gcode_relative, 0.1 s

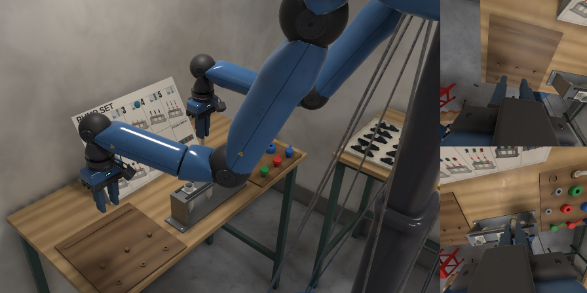R 509 24 1007, 0 0 -100, 0 -100 0, 11. L 481 413 983, 0 0 -100, 0 -100 0, 30. Base. Camera -261 859 1710, 53 -64 -55, -76 -65 2

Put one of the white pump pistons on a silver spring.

T1 G91 G1 X-0.8 Y0.5 Z0.0 A0.0 B0.0 C0.0 S8.1
